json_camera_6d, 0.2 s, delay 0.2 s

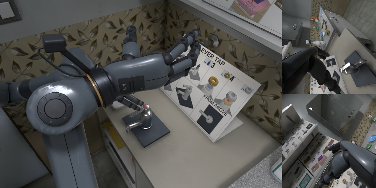R 38 -106 384, 33 -73 60, 94 22 -25, 96, tips 17 -13 122, 29 106 124, 6 107 125, -18 107 121. L -50 11 757, 43 22 88, -73 -49 48, 96, tips 17 13 122, 29 -106 123, 6 -107 125, -13 -40 67. Camera 780, 0 -70 -72
{"right": {"position": [0.038, -0.106, 0.384], "rotation": [-0.048, -0.652, -0.757, 0.943, 0.221, -0.250], "gripper": 0.096, "thumb": [0.017, -0.013, 0.122], "index": [0.029, 0.106, 0.124], "middle": [0.006, 0.107, 0.125], "ring": [-0.018, 0.107, 0.121]}, "left": {"position": [-0.050, 0.011, 0.757], "rotation": [-0.534, 0.844, 0.048, -0.729, -0.489, 0.480], "gripper": 0.096, "thumb": [0.017, 0.013, 0.122], "index": [0.029, -0.106, 0.123], "middle": [0.006, -0.107, 0.125], "ring": [-0.013, -0.040, 0.067]}}

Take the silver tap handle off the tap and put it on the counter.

{"right": {"position": [0.038, -0.107, 0.383], "rotation": [-0.048, -0.652, -0.757, 0.943, 0.221, -0.250], "gripper": 0.096, "thumb": [0.017, -0.013, 0.122], "index": [0.029, 0.106, 0.124], "middle": [0.006, 0.107, 0.125], "ring": [-0.018, 0.107, 0.121]}, "left": {"position": [-0.043, 0.009, 0.759], "rotation": [-0.555, 0.831, 0.021, -0.721, -0.494, 0.486], "gripper": 0.096, "thumb": [0.017, 0.013, 0.122], "index": [0.029, -0.106, 0.124], "middle": [0.006, -0.106, 0.125], "ring": [-0.013, -0.040, 0.067]}}
